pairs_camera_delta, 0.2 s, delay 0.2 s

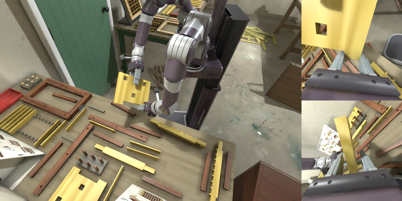R -97 -97 880, -12 98 -18, -56 8 83, 51. L -42 47 898, -56 8 83, 82 21 53, 44. Base. Camera 845, 2 -66 -75

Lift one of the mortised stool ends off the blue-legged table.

R: position x=+0 y=+0 z=+0 rotation rx=+0.0 ry=-0.1 rz=+0.2 grip=-40 | L: position x=+0 y=-1 z=+0 rotation rx=+0.3 ry=-0.2 rz=+0.2 grip=-10 | base forward=+0 left=+0 turn_left=+0.0
